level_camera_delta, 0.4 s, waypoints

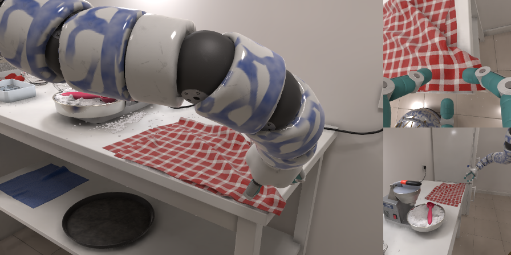R 151 328 599, 8 69 72, 34 66 -67, 44, tips 0 -30 147, 26 15 146, -25 15 146. Camera 406, 1 36 93, 100 -3 0

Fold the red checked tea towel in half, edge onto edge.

R525443579455478475500t500500500i500500500m500500500
